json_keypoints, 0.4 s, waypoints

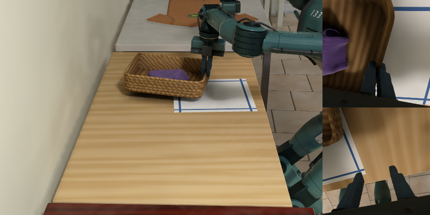R 383 -175 161, 0 0 -100, 0 -100 0, 46. L 460 6 75, 6 -1 -100, -99 16 -6, 5. Base. Camera 507 1676 758, 6 -90 -44, -100 -6 -2
{"right": {"points": [383.0, -175.5, 281.0, 382.6, -142.5, 161.0, 382.6, -208.5, 160.9]}, "left": {"points": [453.1, 6.7, 194.7, 448.1, 7.8, 74.2, 472.3, 3.9, 75.7]}, "base": [0.0, 0.0, 0.000]}

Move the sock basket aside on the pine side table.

{"right": {"points": [382.7, -175.2, 280.9, 382.3, -142.2, 161.0, 382.2, -208.2, 160.9]}, "left": {"points": [459.7, 163.5, 198.4, 458.1, 164.0, 78.0, 478.0, 160.9, 79.4]}, "base": [0.1, 0.2, 0.000]}
